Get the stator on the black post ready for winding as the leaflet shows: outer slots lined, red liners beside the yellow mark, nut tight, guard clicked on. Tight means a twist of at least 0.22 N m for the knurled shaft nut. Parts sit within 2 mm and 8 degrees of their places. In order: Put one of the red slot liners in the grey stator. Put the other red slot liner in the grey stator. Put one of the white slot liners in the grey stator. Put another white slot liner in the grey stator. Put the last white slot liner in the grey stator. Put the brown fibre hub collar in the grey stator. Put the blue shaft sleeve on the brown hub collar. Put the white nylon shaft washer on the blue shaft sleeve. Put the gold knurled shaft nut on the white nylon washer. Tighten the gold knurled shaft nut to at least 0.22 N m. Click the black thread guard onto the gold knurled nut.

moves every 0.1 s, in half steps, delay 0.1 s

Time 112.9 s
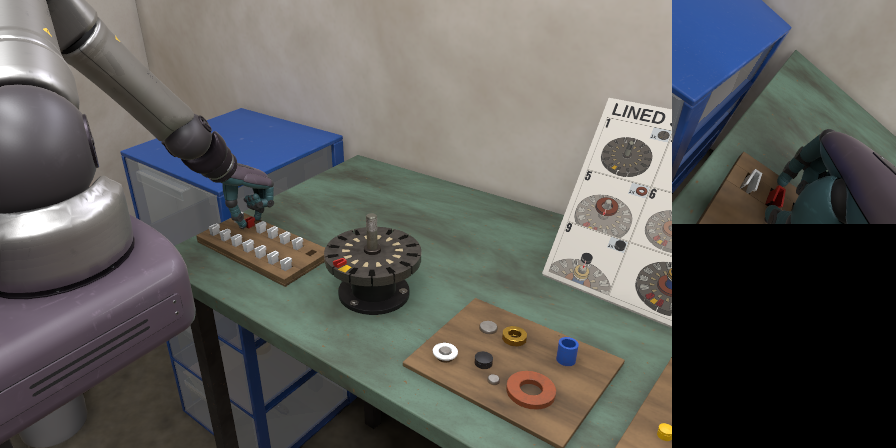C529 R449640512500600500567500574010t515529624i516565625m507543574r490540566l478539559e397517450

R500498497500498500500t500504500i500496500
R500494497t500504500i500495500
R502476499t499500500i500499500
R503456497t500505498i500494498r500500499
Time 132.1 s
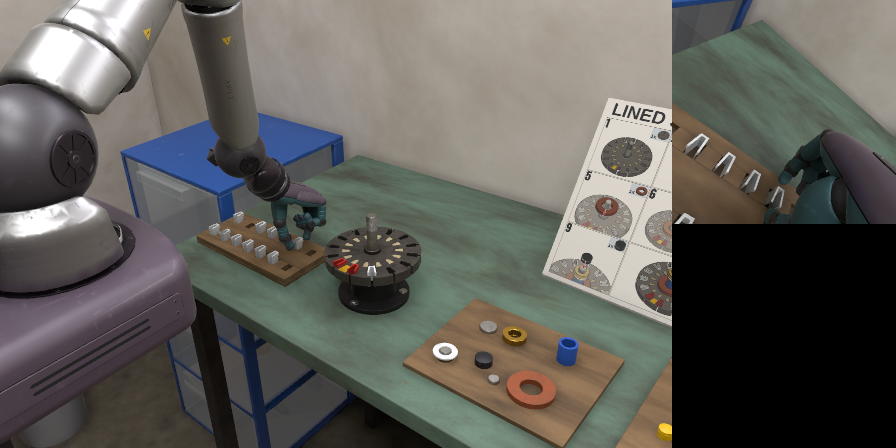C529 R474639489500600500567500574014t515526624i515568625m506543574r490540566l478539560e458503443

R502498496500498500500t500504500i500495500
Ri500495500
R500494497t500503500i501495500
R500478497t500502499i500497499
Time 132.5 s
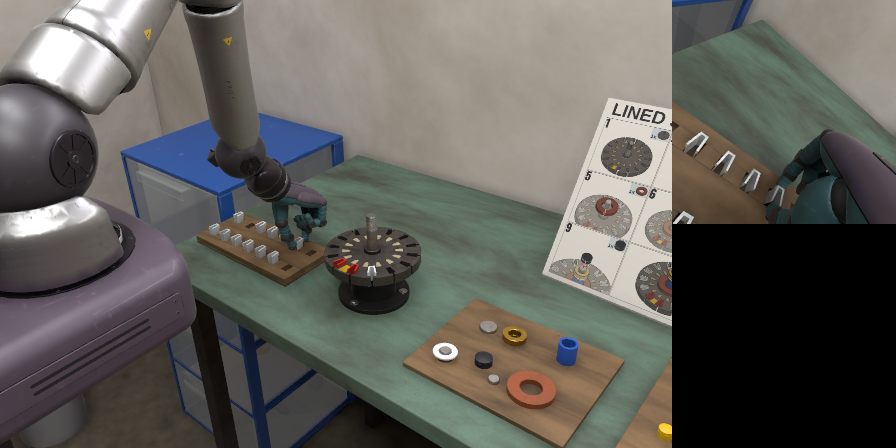C529 R474639489500600499567500575007t515531624i515562626m506543574r490540566l478539560e459503442

R499458493500498500500t501507498i501493497m500500499r500500499l501500499
R497430479500494500500t501513496i502488495m500500497r500500497l501500497
R492412457498488501500t501514496i502487496
R492406423497476503500m500500497r500500497
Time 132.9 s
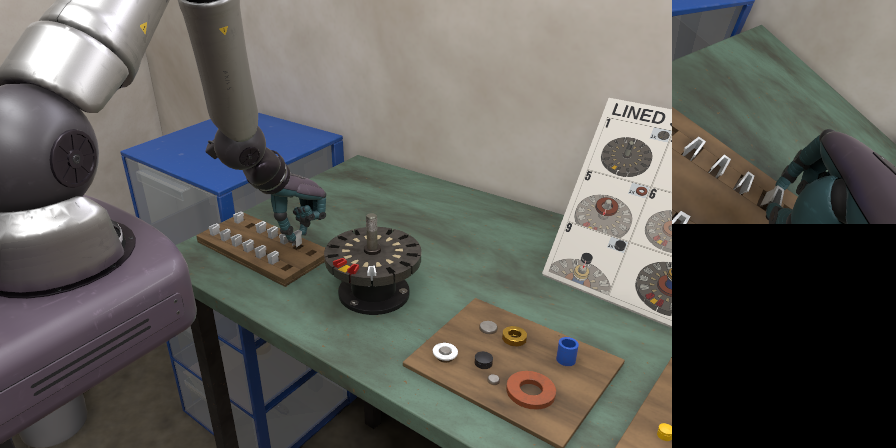C529 R474634488500600499566501576005t515531624i516560625m506543573r490540565l479539559e457498440

R491414394494464505500m500500497r500500497l501500498
R500426371490452506500t502513496m500500497l501501498
R510440365488442508500m500500497r500500497l500500498
R526456370487438506500m500500497r500501497l500500498
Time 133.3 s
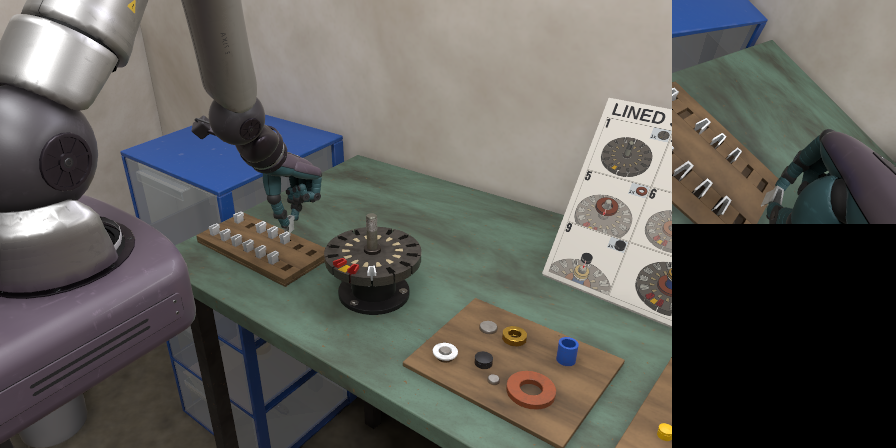C529 R473620474499600497552504585005t515532624i516559625m507543569r490540561l479540556e461484423

R539470382487436506500
R560480398485434505500m500500497r500501497l500501498
R579486411484434503500
R602492426484434500500
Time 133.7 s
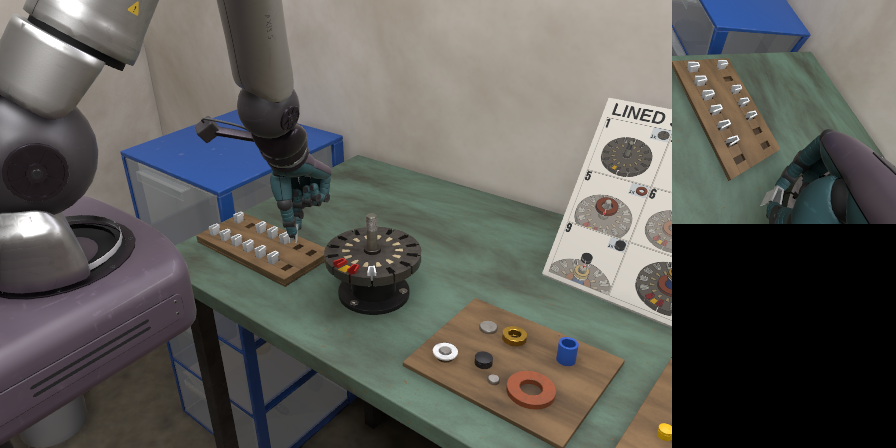C529 R477614455498599488520512597005t515532624i516560625m507544566r490541558l479540553e476479399

R624498439486434499500m500501498r500501499l500501499
R631506453487440498500
R627516470490448498500
R605522484493460498500r499501499l500501499
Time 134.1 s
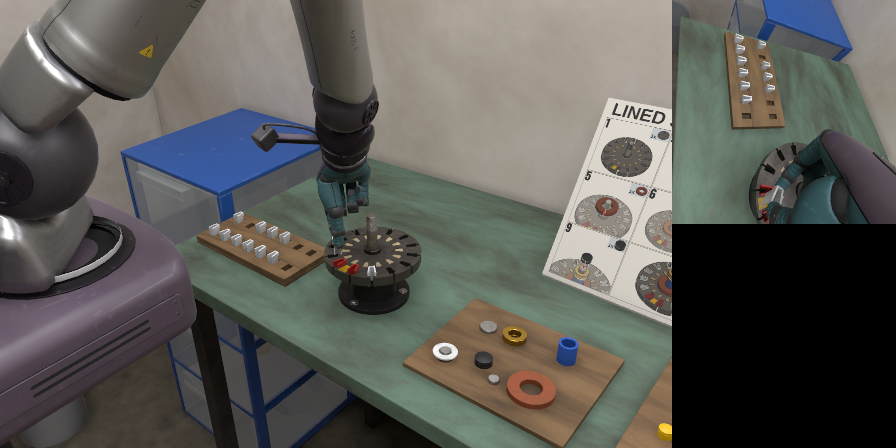C529 R495614444504598480484520597005t515532624i516560625m507544563r490542556l478541552e492488375

R576526493494474500500
R544522496496484498500
R523516499
hold
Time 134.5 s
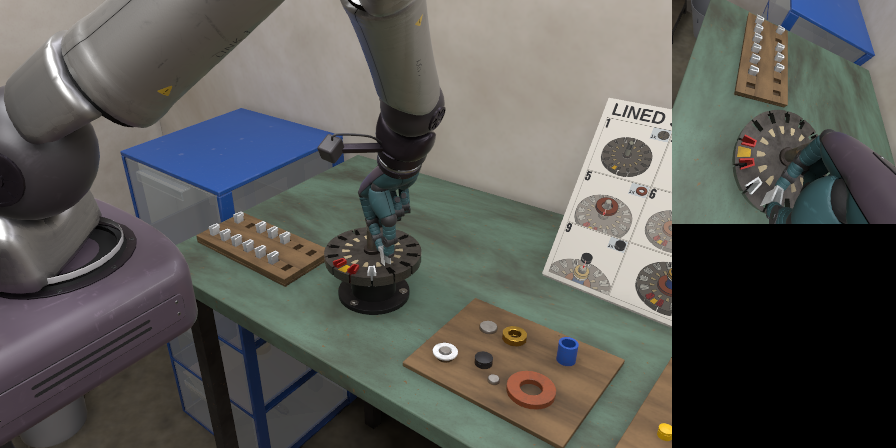C529 R510618442509597478466524591005t515532624i516560625m507545563r490543556l478542551e501499369

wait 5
R497498500
hold
hold
R499502498500502500500
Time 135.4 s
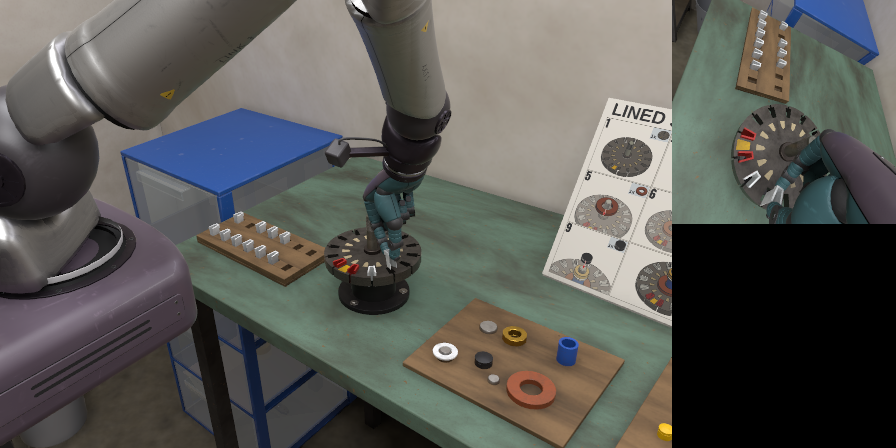C529 R511619442510597477465525590005t515532624i516560625m507545563r490543556l478542551e502500370

R499506498
R498510501
R498510504
R497508508
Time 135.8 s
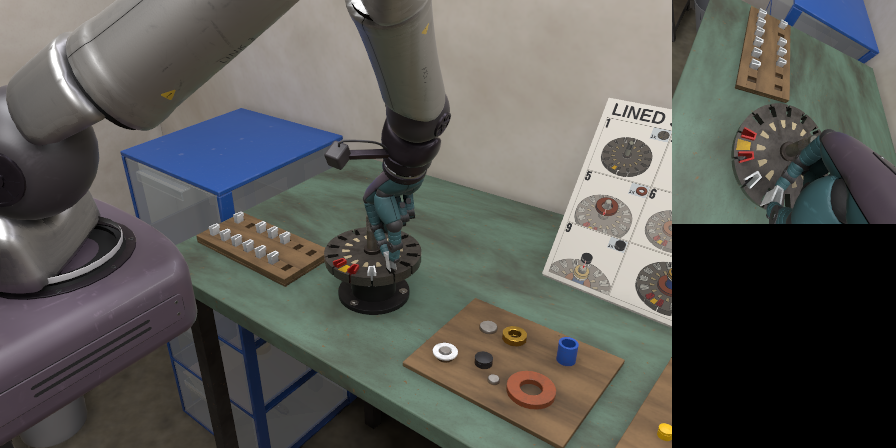C529 R511620443509597477466525591005t515532624i516560625m507545563r490543556l478542551e502501370

R495506510
R495504507506500500500
R497502503511500504500
R497502497519500507500
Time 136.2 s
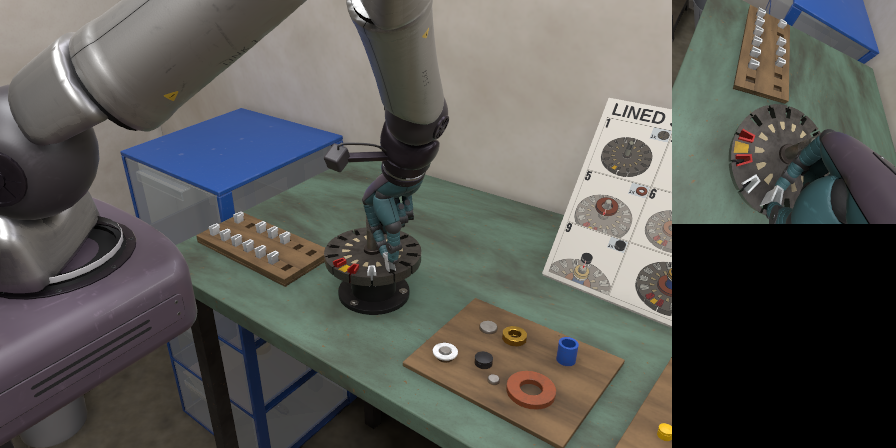C529 R511621444509597478466524591005t515532624i516560625m507545563r490543556l478542551e503502371

R499502493526500512500
R502506487529500512500
R502508487530500511500
R502512490523500509500
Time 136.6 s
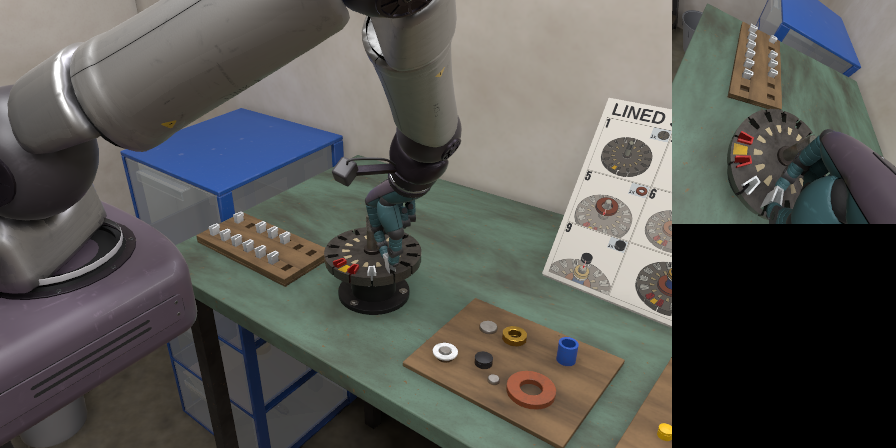C529 R511622443504600492465509593006t515532624i516559625m507545563r490543556l478542551e506509360

R501510492518500506500
R499506496
hold
hold
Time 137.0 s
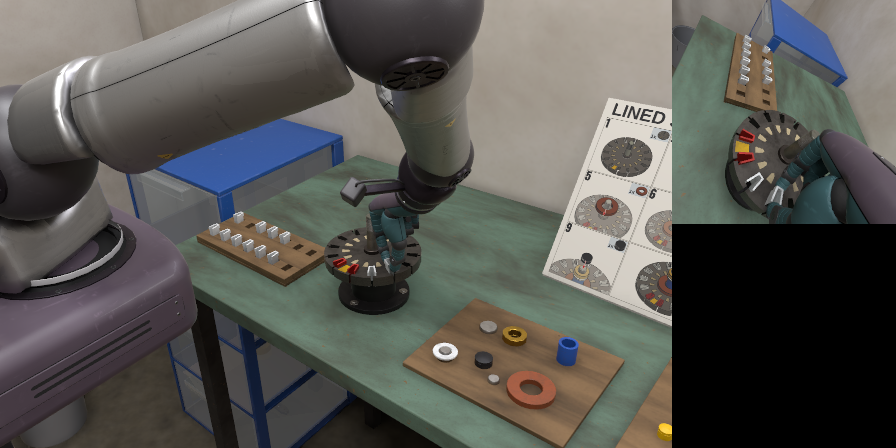C529 R511623443500600501465499594006t515532624i516559625m507545563r490543556l478542551e507518350

hold
R497500500501502502500t501507498i501494498
Rt500501500i500499500
Rt500498500i500502500
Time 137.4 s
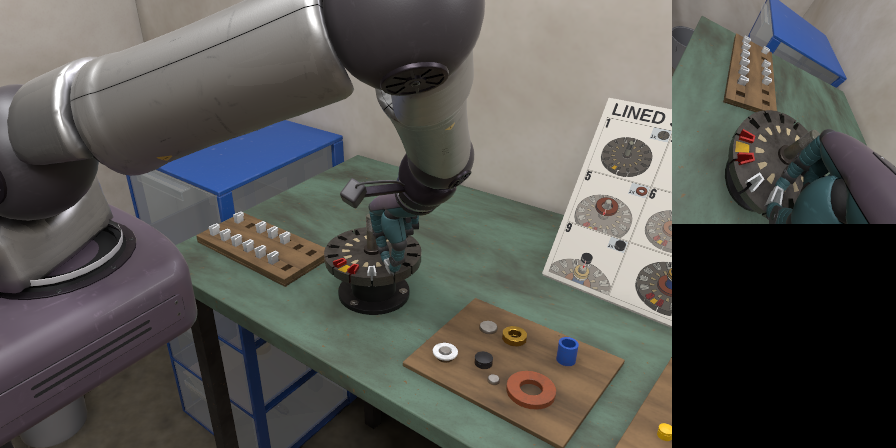C529 R511623443500600502465498594006t515531624i516559625m507545563r490543556l478542551e507518349

R496496498500502500500t500496500i499504500
R485482497500506500500t500494500i499508500m500500502r500499502l500499501
R465468499499512498500t500494500m500499505r500498506l501498505
R423468505499530498500t500498500i500505500m500499504r500499504l500499503
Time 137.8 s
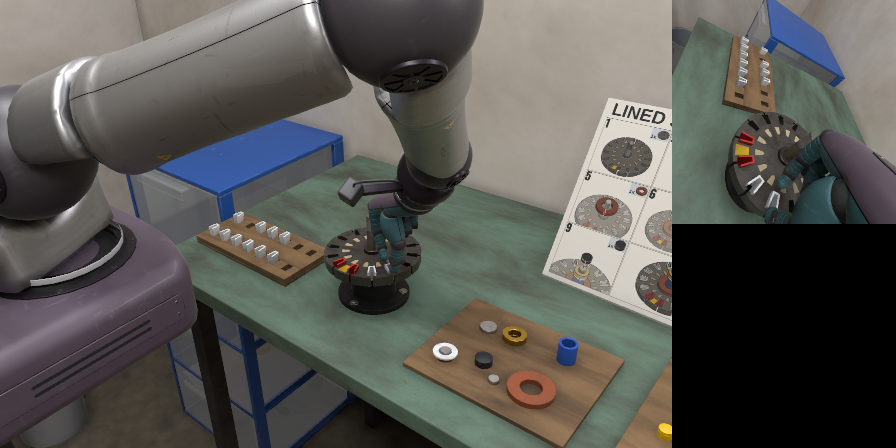C529 R510622442500600502467498594014t515526624i515565626m507545564r490542557l478542551e507518349

R383478514500548500500m499499507r500499503l501498505
R356494526498564501500r500499505l500500503
R352502540500574500500m500500505l500500502e444384687
R366506559500578500500r500500504l500500502e445418716
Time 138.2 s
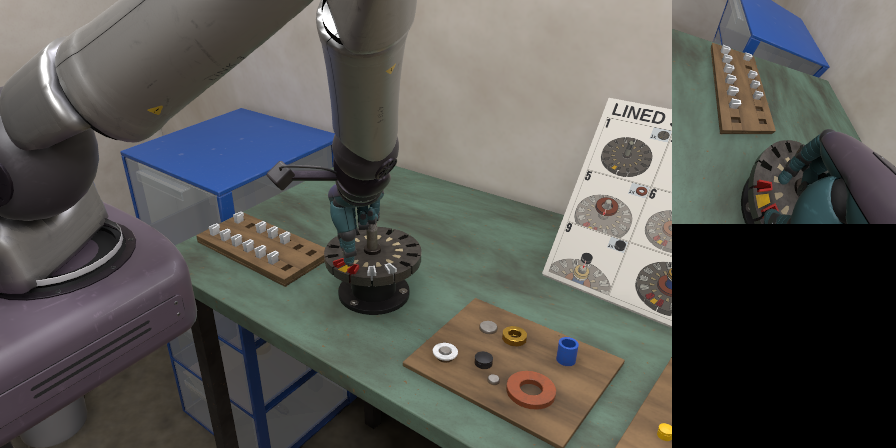C529 R492619445499600501492499600016t515525624i515569626m506543571r490540563l478540557e501502358

R384512573499580498500m500500502e443456723
R401520590497580497500r500500501e437490725
R411528605496578498500l501500501e431520720
R423540613497570497500e434544699
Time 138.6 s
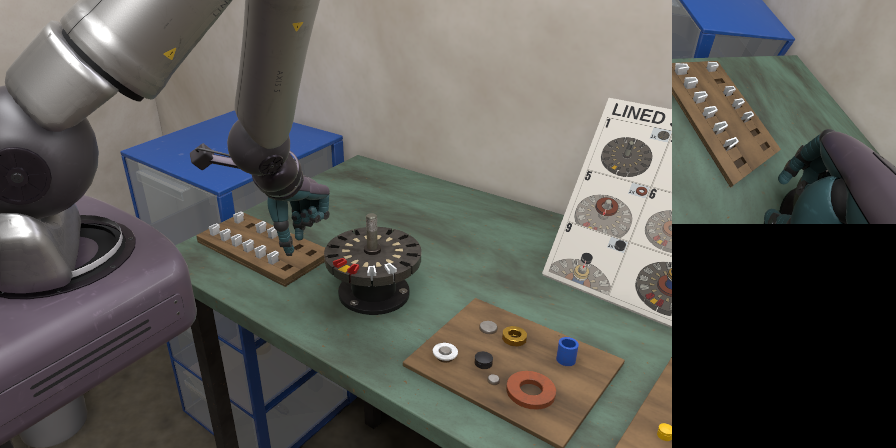C529 R475621456499600501531499595016t515525624i515569626m506543573r490540565l478540558e493492393

R436550613499560498500m500501501e441564671
R455554589499544498500l500499501e460570629
R474550559499528498500
R488536529
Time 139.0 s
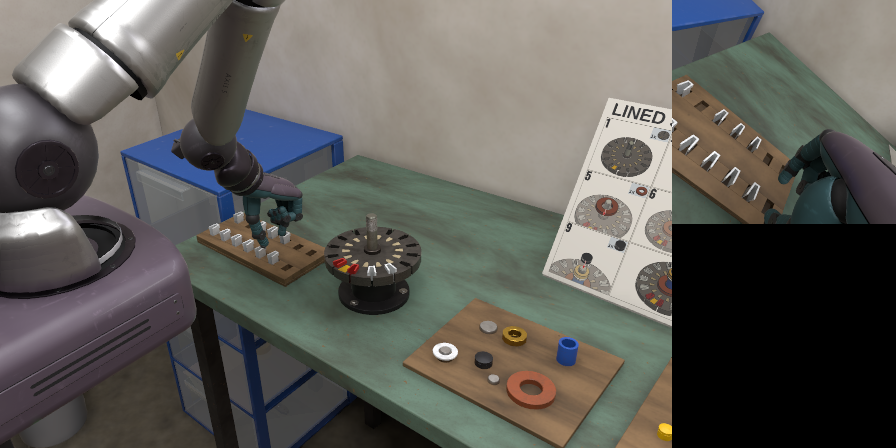C529 R464629476500600500564500577016t515525624i515569626m506544574r490540566l478539559e484500422

R496522511
Rl501500500
hold
hold
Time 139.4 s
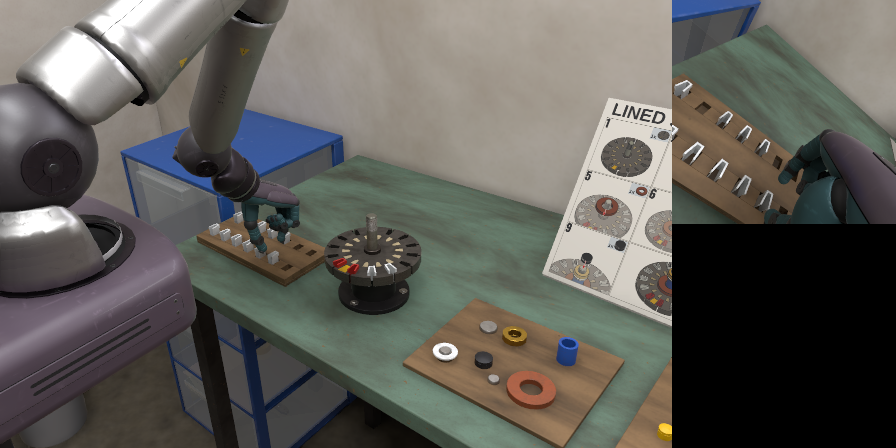C529 R463633478500600500567500575016t515525624i515569626m506544574r490540566l479539560e483506428

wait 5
R500512497
R502524499
R502532499
R502530499
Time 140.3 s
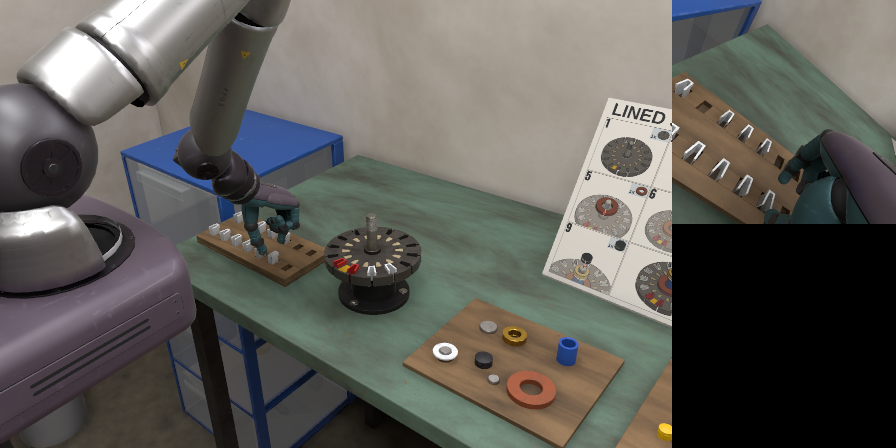C529 R463635478500600500566500575016t515525624i515569626m506544574r490540566l479539560e483507429

R503522497
R502514496
hold
hold
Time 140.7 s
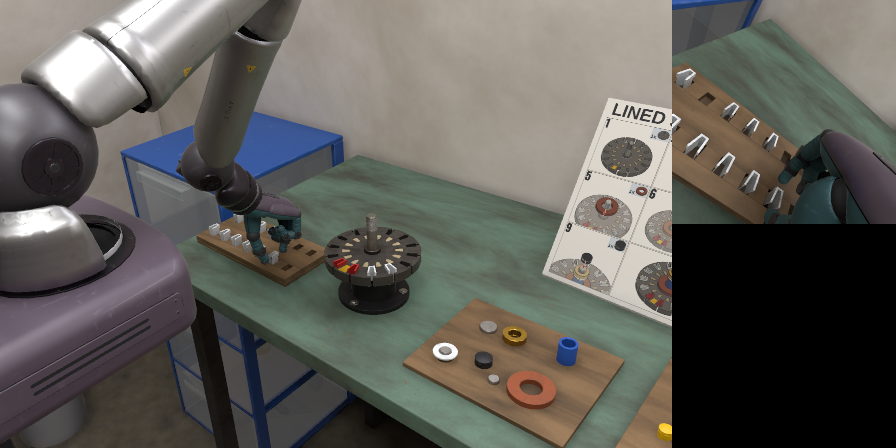C529 R464639478500600500566500575016t515525624i515569626m506544574r490540566l479539560e484511431

hold
hold
Rt500504500i500494500
hold
R500498497501498502500t500504500i500494500
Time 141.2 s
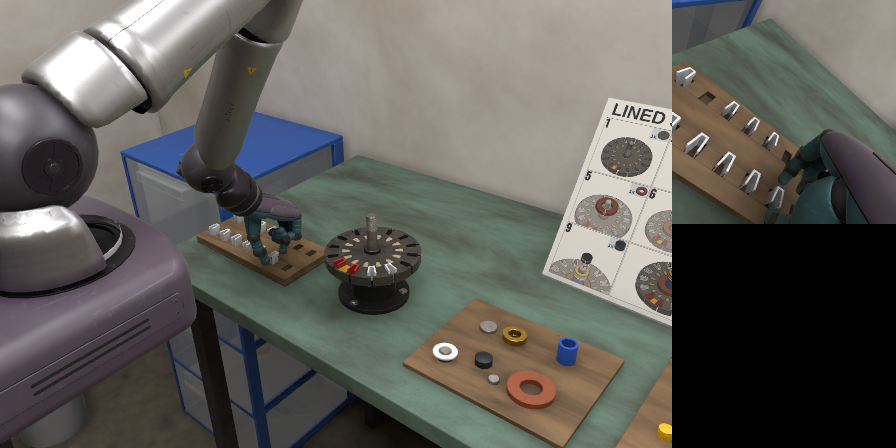C529 R464639478500600500566500575013t515527624i515566626m506544574r490540566l479539560e484512431

Rt500504500i500494500
Ri500494500
R500496497500498500500t500503500i501494500
R500478497i501496499
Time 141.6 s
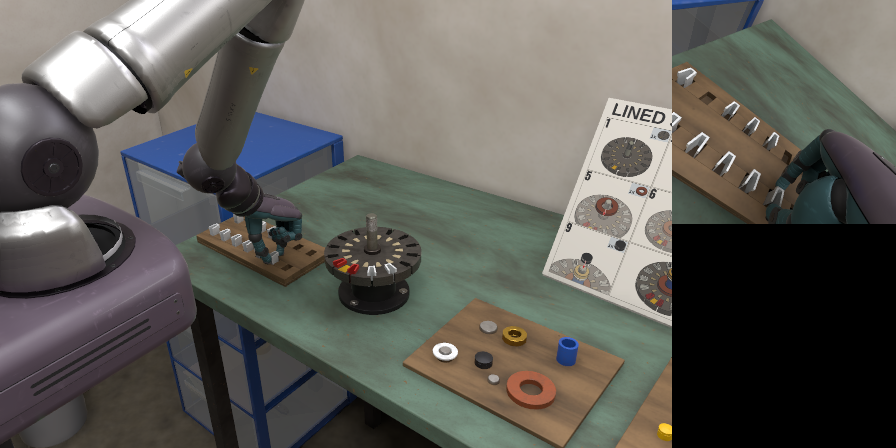C529 R464639478500600500566500575007t515530624i515560626m506544574r490540566l479539560e485512430

R502454496t501508498i502491497m500500498r500501498l500500498
R505420493500498500500t501514496i502487495m500500497r500500497e482422457
R509392489498494501500t502515495i502487495m500500497l501500497e472394434
R524370482498482501500t502516495i502486495m500500497r500500497l501501497
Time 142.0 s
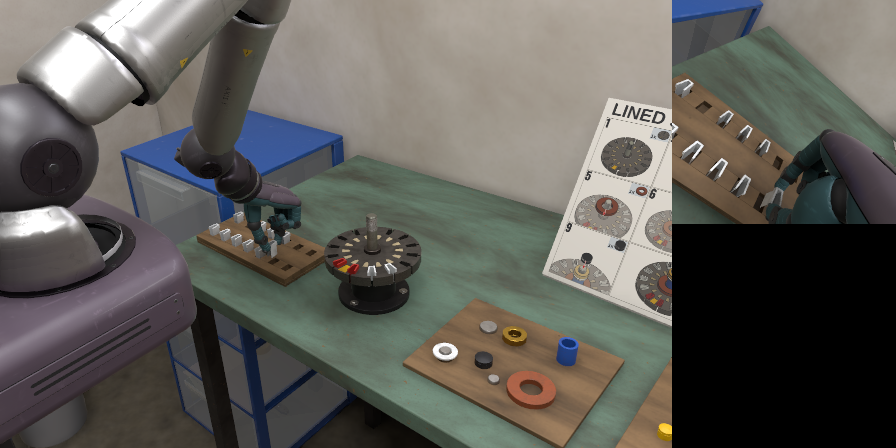C529 R464631478500600500565500576006t515531624i516558626m506544572r490540564l479539558e483506427

R539362475497470503500m500500497r500500497
R558368463493452504500i502485495m500500497l501500498
R572380454491440505500m500500497r500500497l500500498
R583402450488430505500
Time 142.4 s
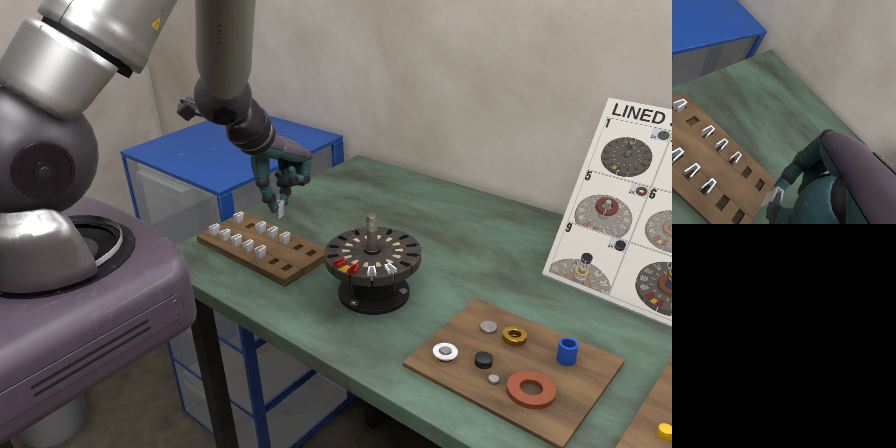C529 R471610474499600497550503586005t515532624i516559626m506544569r490540561l479540555e476484410

R588424446488424505500m500500497r500501497l500500498
R591446446489422502500
R591464443489422502500m500500497r500501498l500501498
R588480440487424500500
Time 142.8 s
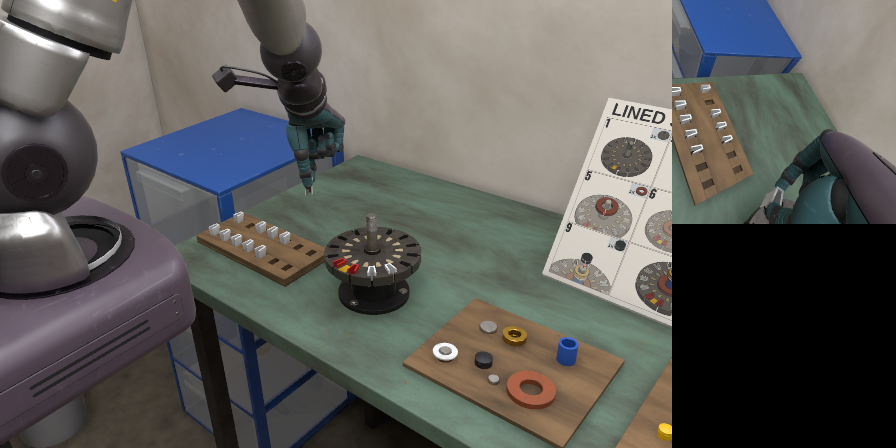C529 R485599466500600491511509599005t515532624i516559626m506544566r490541558l479540553e466472397

R587494439487424500500m500500497r500501499
R587508439486424499500e552530500
R587520441487424498500m500501498r500501499l500501499
R588542443488424495500
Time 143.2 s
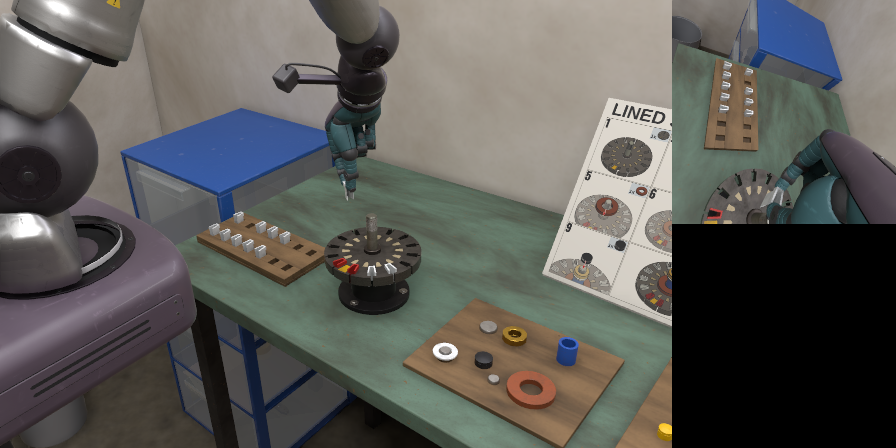C529 R499598457506599485469516594005t515532624i516559626m507544563r490541557l478541552e472475394

R587562444489426493500
R575584452492438494500r499501500
R558592461493452495500
R536584474497472497500
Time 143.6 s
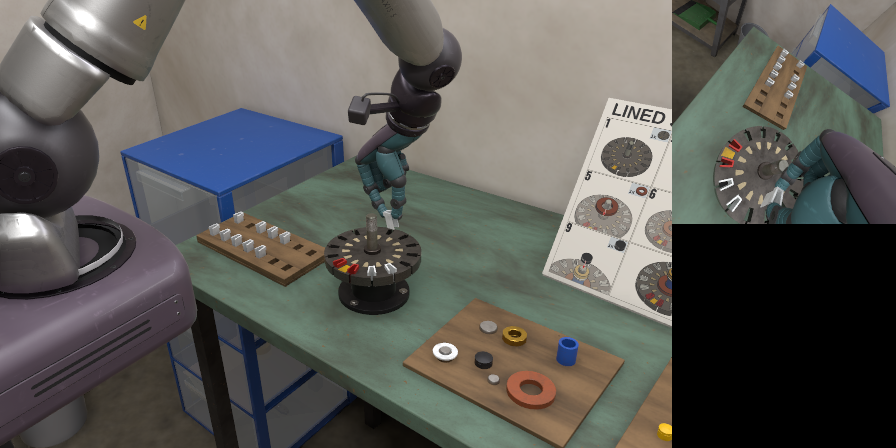C529 R512606449515598483439522576006t515532624i516559626m507545562r490542556l478542551e484484396

R518566484497484497500
R506540492
R502522496
hold
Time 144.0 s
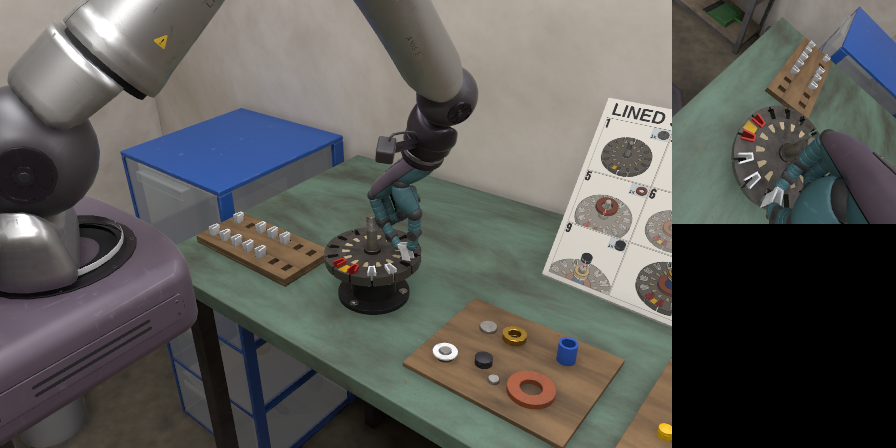C529 R517618446518597484430524567006t515532624i516559626m507545562r490543556l478542551e492492398

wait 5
R497498500
hold
hold
R497502500
R498504501
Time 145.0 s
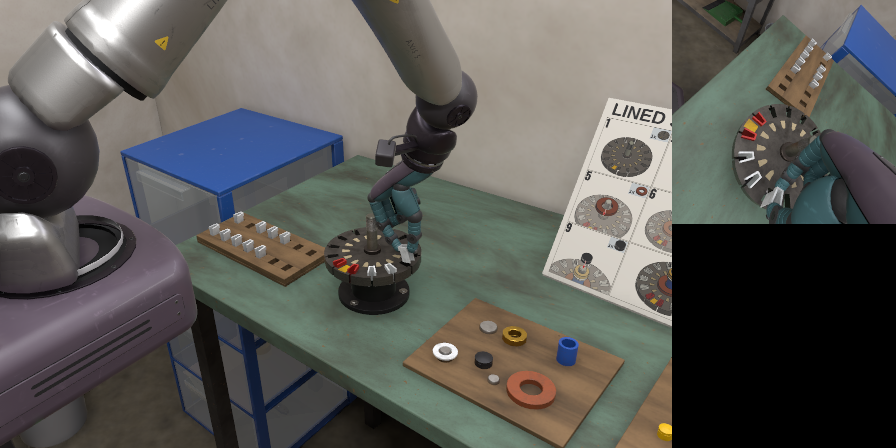C529 R517619446519597484430525567006t515532624i516559626m507545562r490543556l478542551e492493398

R496506501
R494508502
R493506504
R491504505501500502500
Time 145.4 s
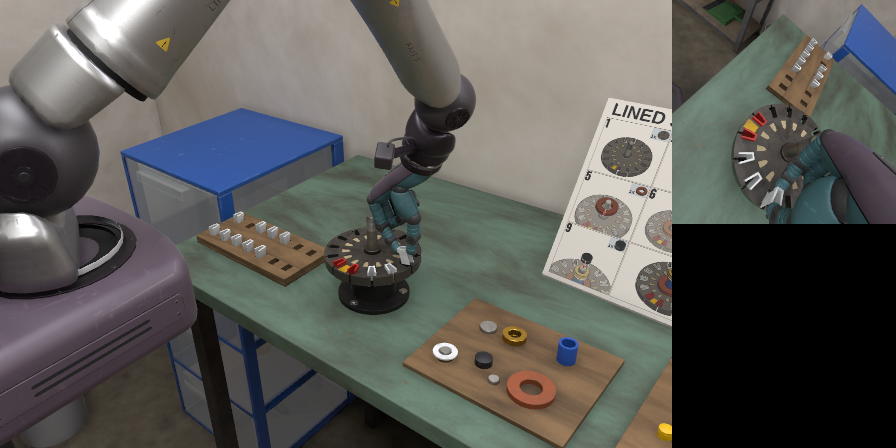C529 R516620446518597484430525567006t515532624i516559626m507545562r490543556l478542551e493494398

R494500505504500505500
R495500504509500508500
R500502497515500514500
R506504492520500520500
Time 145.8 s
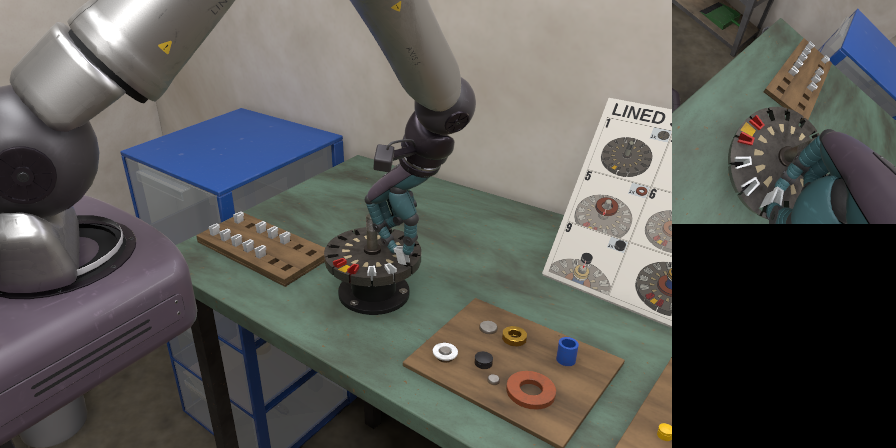C529 R515621448516598486429521568006t515531624i516559626m507545562r490543556l478542551e494495398

R508506488521500524500
R509508489521500524500
R506510492518500518500
R505510493513500512500e524530479
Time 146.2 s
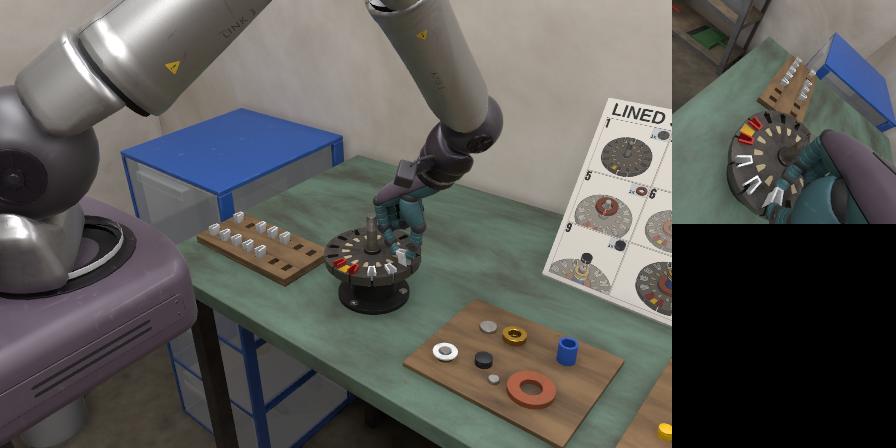C529 R516621447505600496428507569006t515531624i516559626m507545562r490543556l478542551e500500390

hold
R500504497504500505500
hold
hold
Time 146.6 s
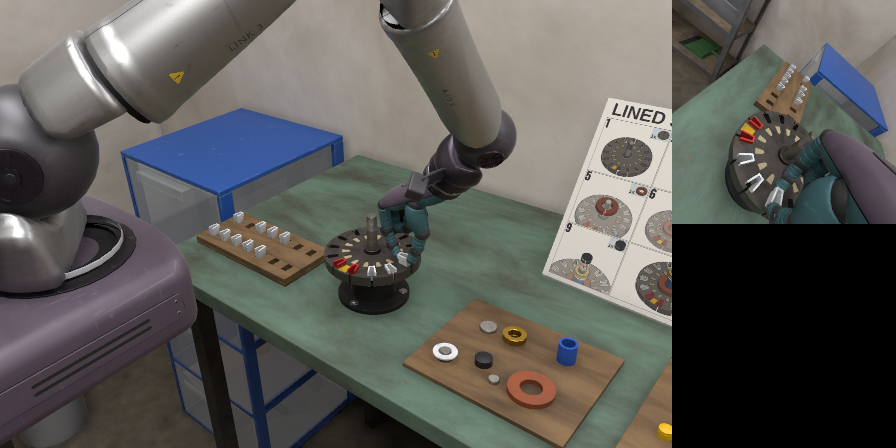C529 R517623446499600502428498569006t515532624i516559626m507545562r490543556l478542551e503503387

hold
Rt502511497i502489496
Rt501504499i501496499
R497498500499502498500t500499500i500501500
R497494500t500497500i500503500
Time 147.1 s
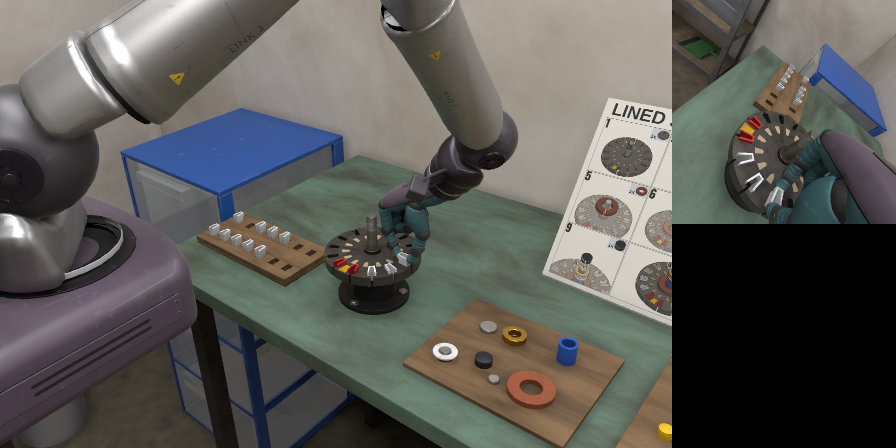C529 R517623446499600502428498569006t515531624i516559626m507545562r490543556l478542551e503504387

R497474500t500495500i499505500
R498448504500504500500t500492500i499510499m500499505r500499502l501499504
R499418527500512500500t500495500i499507499m500499504r500498506l500499503
R496400554500522500500t500499500m500499507r500500505l501498506
